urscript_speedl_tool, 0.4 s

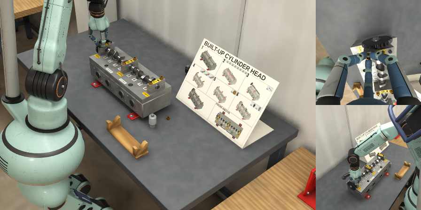R -257 980 1685, -1 100 6, 100 1 -7, 8, tips 0 -12 147, 11 6 146, -10 7 146. Base. Camera 1988, 1 62 78, 100 -1 0

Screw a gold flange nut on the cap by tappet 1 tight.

speedl(in_tool([0.000, -0.001, -0.003, 0.00, -0.01, 1.56]), a=5)
rq_move(237)
set_thumb([0.000, -0.026, 0.010])
set_index([0.033, 0.017, 0.015])
set_middle([-0.027, 0.022, 0.015])
set_base([0.000, 0.000, 0.000])
